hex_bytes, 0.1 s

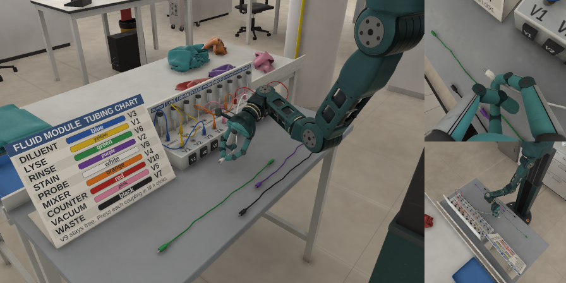R 41 665 947, -47 83 -31, 40 51 76, 14, tips 0 30 106, 7 4 148, -7 4 148. Base. Camera 1625, 0 54 84, 100 0 0

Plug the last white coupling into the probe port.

7EF7B57AD74C86D79BE8A800800800800800800800800800800800800
